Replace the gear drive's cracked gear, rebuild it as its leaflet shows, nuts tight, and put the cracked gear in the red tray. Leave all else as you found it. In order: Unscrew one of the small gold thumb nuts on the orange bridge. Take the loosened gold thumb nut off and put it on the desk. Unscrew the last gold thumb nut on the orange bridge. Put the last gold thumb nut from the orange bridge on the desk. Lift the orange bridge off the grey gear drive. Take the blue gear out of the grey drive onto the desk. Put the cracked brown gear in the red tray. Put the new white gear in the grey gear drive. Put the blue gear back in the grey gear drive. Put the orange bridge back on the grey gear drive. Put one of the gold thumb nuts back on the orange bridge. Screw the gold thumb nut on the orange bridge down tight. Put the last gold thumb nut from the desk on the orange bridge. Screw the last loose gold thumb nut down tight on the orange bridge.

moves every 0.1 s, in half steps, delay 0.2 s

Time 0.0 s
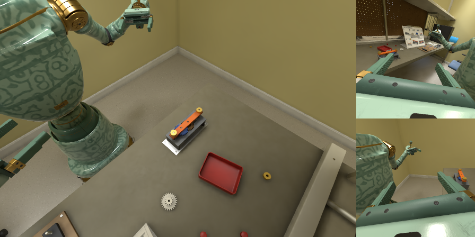C555 R408586304536507593593492465110e330620272 L455587424500508400400506500110e396625482

hold
R498492500e491484493 L498492500e499492504
R496476503e479454483 L496478503e495474509
R496460503e473430480 L496460503500500498500e494458515
R496452503e477422483 L496452503e498450514
R500452500e483426490 L500452500e500450514
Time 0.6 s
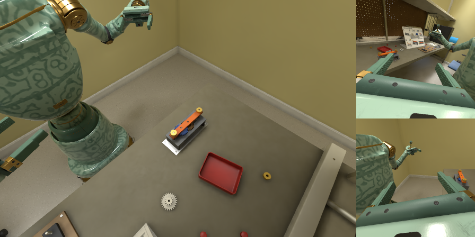C555 R407583304535507593593492465110e328616271 L454583424500508400400506500110e396623482

R502462498e485434496 L502460500e496452513
R502478498e490450497 L502476498500500502500e495464509
R502494498e494476497 Le497484505
R502502498
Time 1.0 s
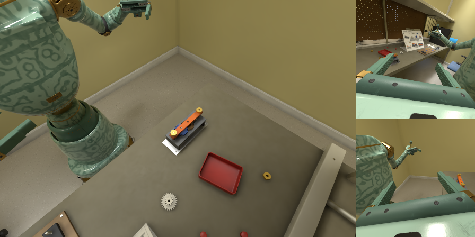C555 R407573304535507593593492465110e323598268 L454574424500508400400506500110e395610486

L502500500
hold
hold
B501501500
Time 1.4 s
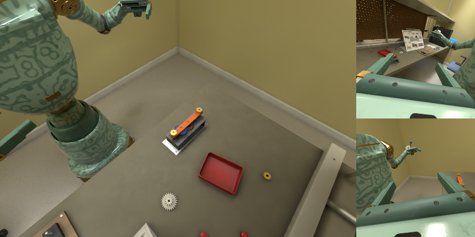C555 R408574304535507593593492465110e323598268 L455574424500508400400506500110e395610486

B503505499
B507511499
B512517498
B516523497
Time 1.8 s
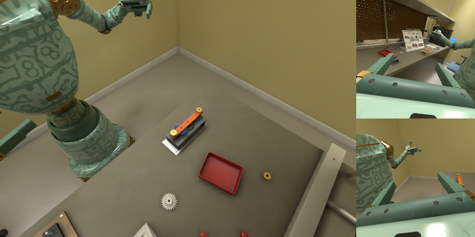C555 R409573304536507593593492465110e325597269 L457574424500508400400506500110e398610487

B520528496
B523532496
B526537495
B529541495
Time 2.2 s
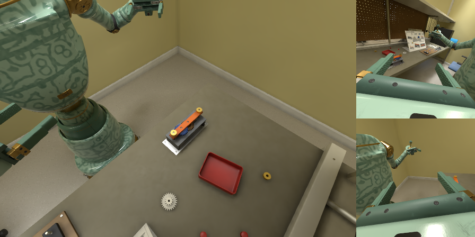C555 R422573307537507593593492464110e338597272 L471574427499508400400506501110e412610490

B531543494
B531544494
B532546494
B532546494
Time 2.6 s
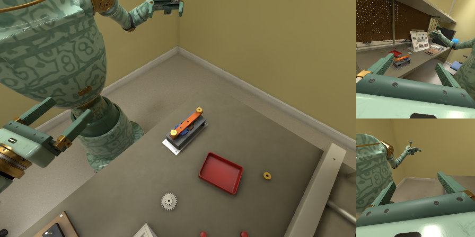C555 R442573312538507592592492462110e357598278 L493574430497508400400506503110e435610494

B532545494
B531543495
B529541495
B526538495
